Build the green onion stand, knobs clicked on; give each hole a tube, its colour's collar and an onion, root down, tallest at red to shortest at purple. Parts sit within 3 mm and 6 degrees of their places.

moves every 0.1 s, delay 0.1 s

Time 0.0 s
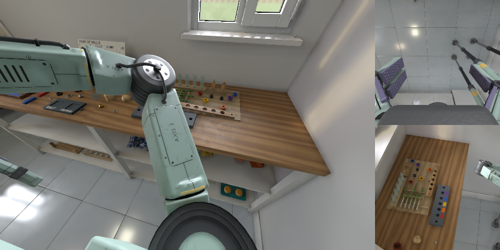C545 R405574278500600500597500475120e481539319

hold
B502502500
B509507500
B518514500
B526521500
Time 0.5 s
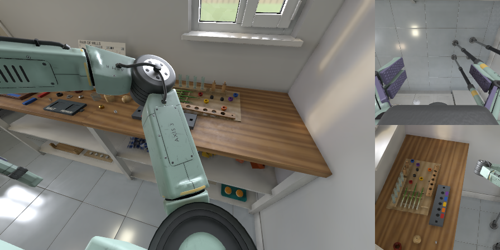C545 R405574278500600500597500475120e481539320

B534528500
B540533500
B545537499
B548539499
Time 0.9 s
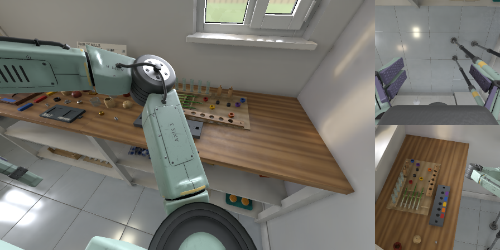C545 R405574278500600500597500475120e481539319

B549540500
B550540500
B548540500
B545537500
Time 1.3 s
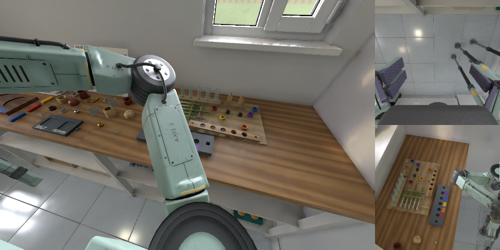C545 R405574278500600500597500475120e481539319

B541533500
B535528499
B527522499
B519516500
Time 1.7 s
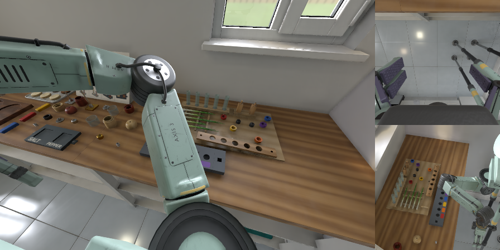C545 R405574278500600500597500475120e481539319

B511509500
hold
hold
hold
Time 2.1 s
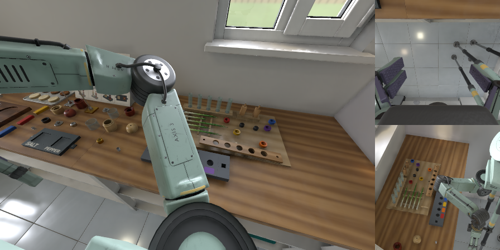C545 R405574278500600500597500475120e481539319

hold
hold
hold
hold
R519502512500495500460
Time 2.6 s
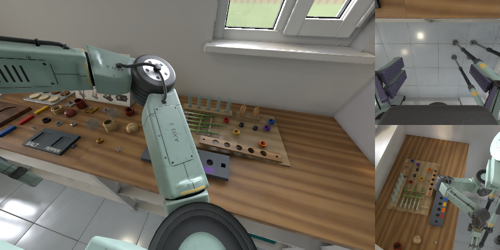C545 R405574278500600500597500475120e481539319

R538504524500490500460
R548505530500488500460
R548505530500488500460e549517515
R546505529500488499460e555507507
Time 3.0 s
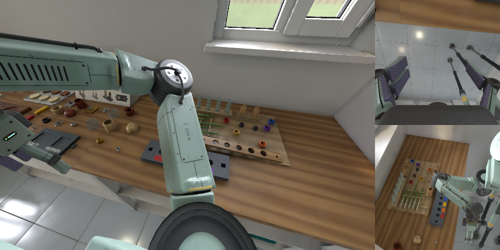C545 R420575287499600500599501489102e499546326

R546505529500488499460e556505502
R547505529500488499460e557503497
R546505529500488499465e558500492
R547504529500488499500e558499487
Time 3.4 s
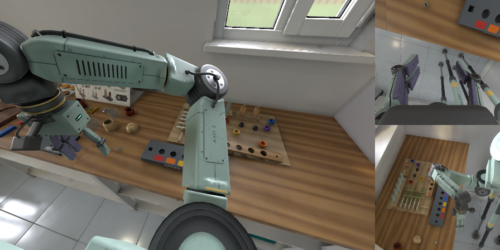C545 R440577300499600500600501506065e524547326

R547504528500488499500e557501483
R546505528500488499500e553500479
R545505529500488499500e550501477
R546505529500488500500e548502474
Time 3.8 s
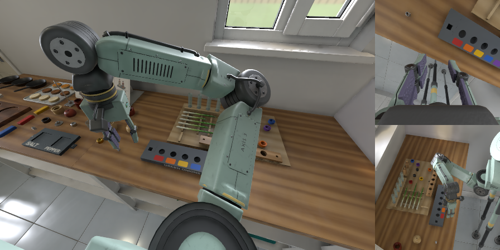C545 R460579312500600500597500524044e548548317

R546505529501488500500e544502472
R546505529501488499500e539501471
R546504529500488499500e534499470
R546504529500488499500e531497469
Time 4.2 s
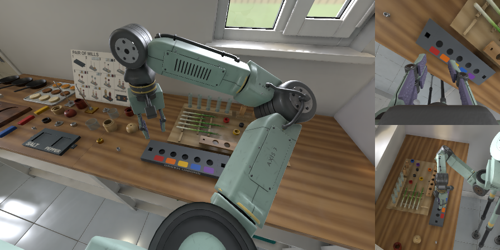C545 R479582324500600500591501541044e565549305

R546504529501488499500e526499472
R546505529501488499500e523501474
R546505529500488500500e519502477
R545505529500488500500e516506482
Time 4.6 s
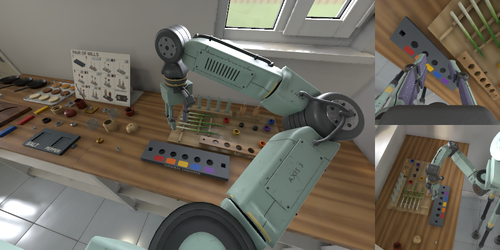C545 R499584337500600500583500556044e575550294

R545505528501487499500e513501482
R545505529501487499500e510501485
R546505529501486499500e508500487
R546505529500486500500e505498490
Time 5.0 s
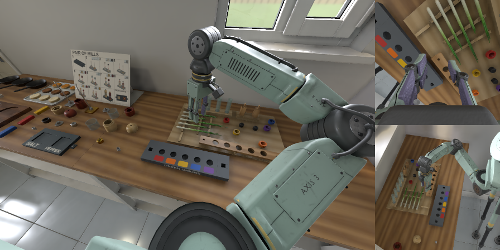C545 R519586349500600500571500571044e580551287

R545504529501485500500e504502495
R545505529501484499500e503509501
R545506529501484499500e501509504
R544506529501483500500e498499503
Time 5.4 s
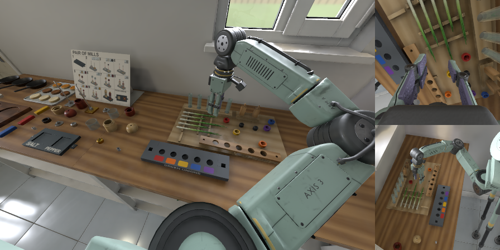C545 R538588361500600500553501585044e581553287

R545506529501482500500e496497505
R545506529501482499500e495502510
R544507529501484499500e494507515
R541507528501490499500e492506517
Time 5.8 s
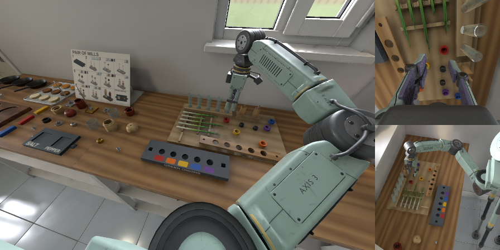C545 R558590373499600499530501595044e580554290

R540508527e490506518
R539510527e488507520
R535512524e487505520
R521508516e491505514
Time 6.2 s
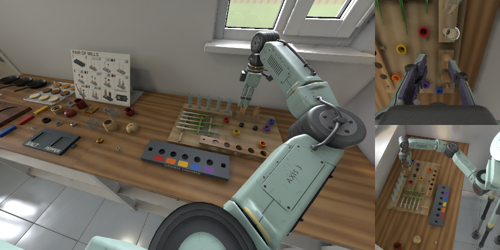C545 R575594384499600500525501597044e575557298

Re497503506
R499500502
hold
R499502501
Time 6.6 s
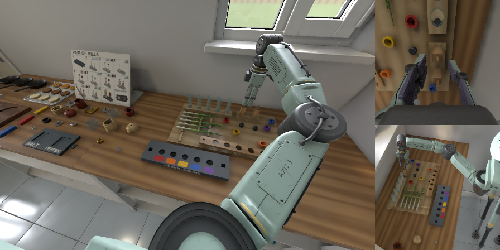C545 R579596387500600500525500597044e574558300

R497513501500499500500
R497526500500498500500
R499532500500498500500e508514495
R500530501e506512496
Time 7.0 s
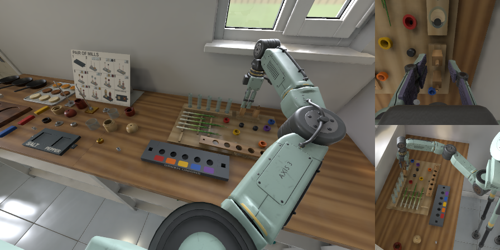C545 R578603387500600500523500597044e576562299

R500525500
R500520500
R500511500
hold
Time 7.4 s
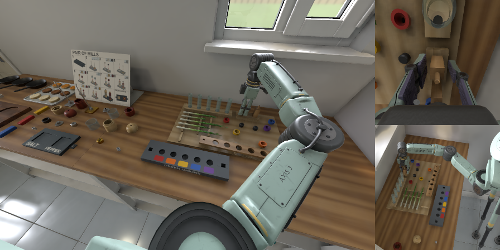C545 R579613387500600500523500597044e578566298

hold
R500500500500500500460
R500500500500500500460
R500500500500500500460
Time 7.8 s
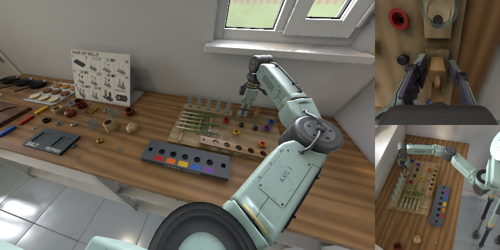C545 R579614387500600500523500597040e578566298

R500500500500500500463
hold
hold
hold
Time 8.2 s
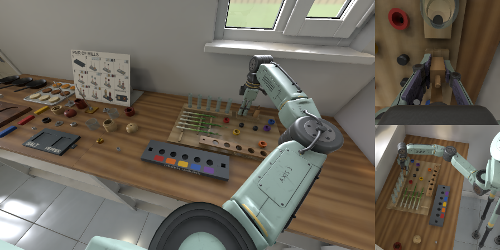C545 R579614387500600500523500597023e578566298

hold
hold
hold
R500482500
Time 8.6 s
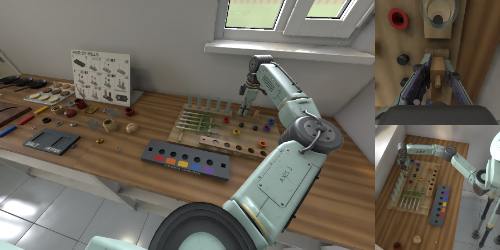C545 R579614387500600500523500597023e578566298

R496467498
R479470490e501483493
R462485480e509489484
R453495475e511494483
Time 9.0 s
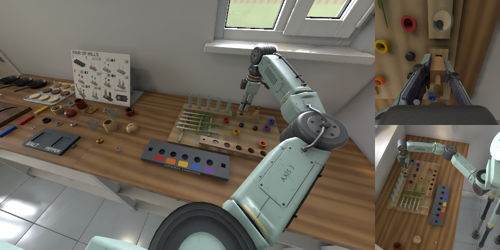C545 R573603385501600501523499597023e579561295

R451498473499500501500e509497486
R450499473e507498488
R450500473e505499492
R449501474e502498496
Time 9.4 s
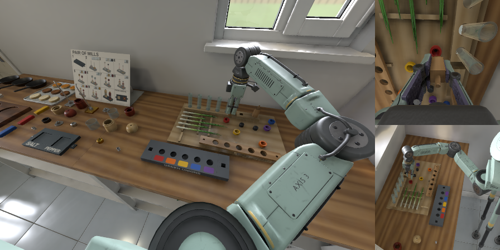C545 R552602373501600501522499597023e582559289

R450502473e500498499
R449502473e499497500
R450501474e497496503
R449501473e495496506
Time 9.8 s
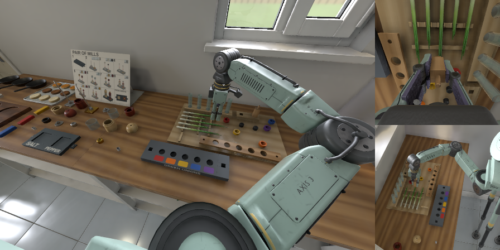C545 R531603362501600500523499597023e581558289

R450501474e493495509
R450502474e490494512
R450502474e488493514
R450502473e485492516
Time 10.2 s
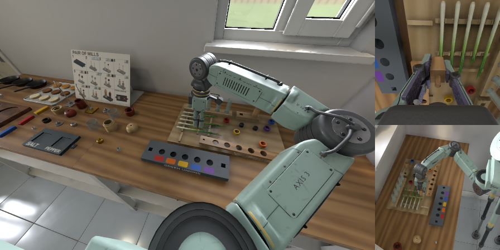C545 R510603351501600500523500597023e577555294

R450502473500501501500
R450503474
R451503475
R451503475e472489523
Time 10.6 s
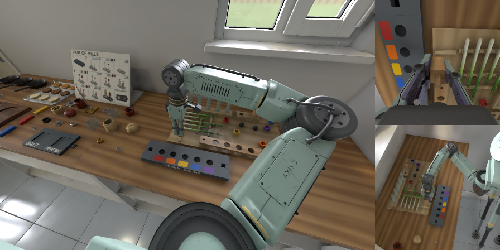C545 R489604339500600501523499597023e569551302

R452505475e471488522
R454508476e470502527
R459510478e471514529
R475508487e481511518
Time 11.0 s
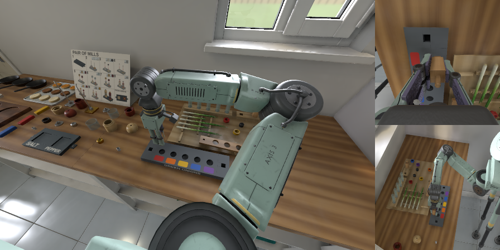C545 R469607329500600500523500597023e556551313

R492503495e494504505
hold
hold
R495500502500500499500
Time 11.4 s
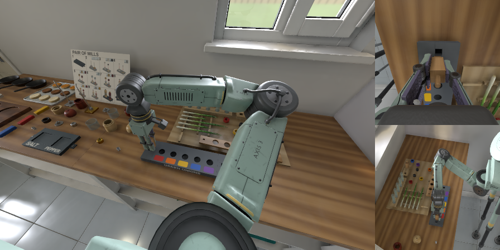C545 R465608327500600500523500597023e555552315

R490501503
R492501503500500499500
R497500501
hold
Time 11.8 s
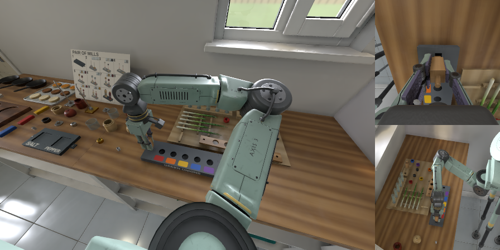C545 R462609327501600500523500597023e551552317

hold
R498501502
R497503502
R498503502
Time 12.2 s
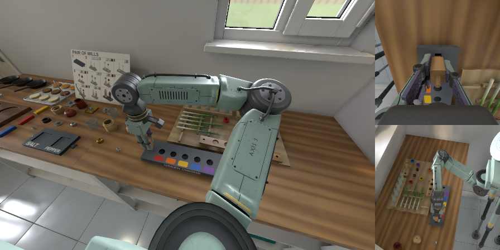C545 R462609328501600500524500597023e551552317

R499503501
R500503500
R500504499
R500504500
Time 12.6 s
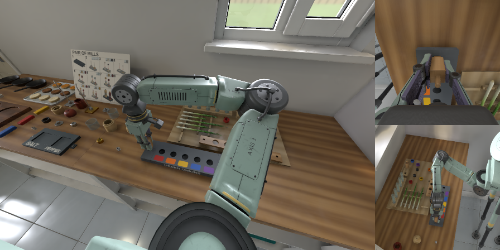C545 R461610328501600501523499597023e550552317

hold
hold
R500503499
R499500498
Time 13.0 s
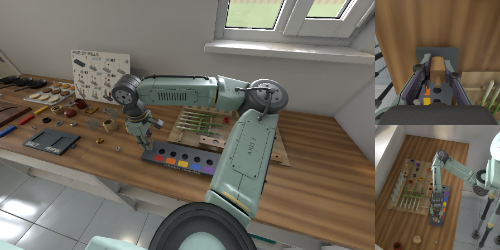C545 R461611328501600500523499597023e550553317

hold
R499498499
hold
hold
R500503500
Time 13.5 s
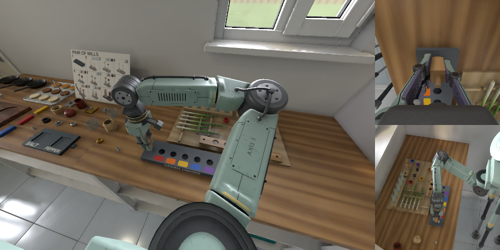C545 R461610328501600501524499597023e550552317

R500507500
R500509500
R500508500
R500505500
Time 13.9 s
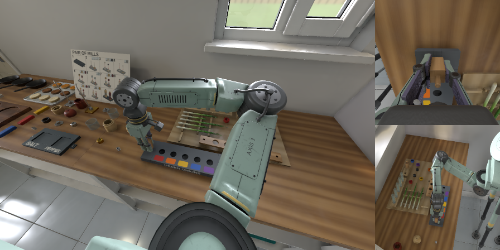C545 R461613328501600500524499597023e550554318

hold
hold
R500501500500500500510
R500501500500500500509
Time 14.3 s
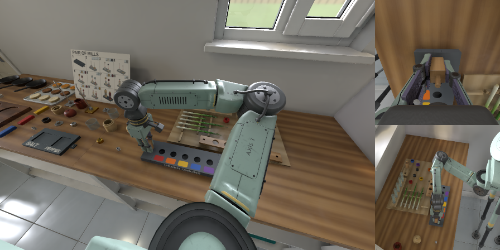C545 R461614328501600501523499597024e551554318

hold
hold
R500492500
R500477501e499487496
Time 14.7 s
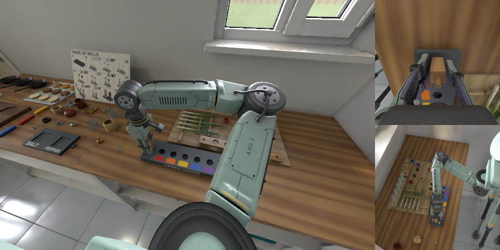C545 R461613328501600500523499597032e551554318

R500465501500500500512e498482494
R500463500e497483495
R509466503e504488492
R526472510e517494486
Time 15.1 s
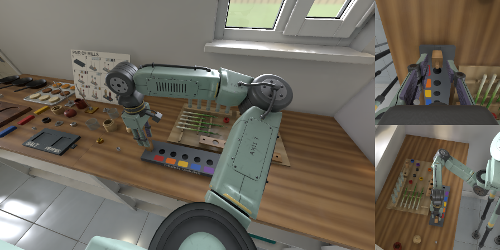C545 R462598329501600501523499597044e551548315

R540480516e528502481
R546489519e532507479
R548495520e531511479
R549498521e529512479
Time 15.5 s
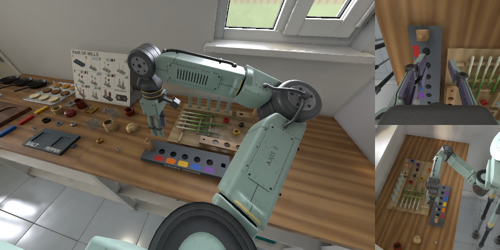C545 R481592336500600500523500597044e564550306

R550499521e527512479
R550500520e524501474
R549500520e521494472
R550500520e518498475
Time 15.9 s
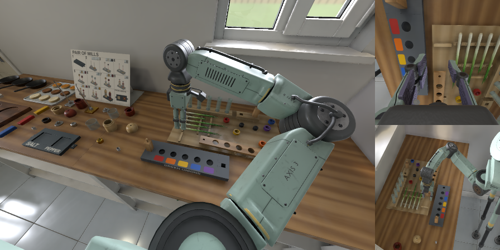C545 R502592345500600500523500597044e575552296

R549500520e515506482
R550501521e514509484
R549500520e510498483
R549500520e507490482
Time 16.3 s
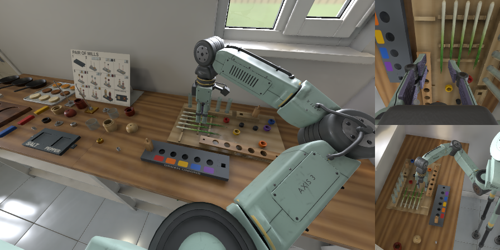C545 R523592354500600500523500597044e581554288

R549500520e505494487
R550500520500501500500e505502492
R549500520e504506497
R549500520e502505500
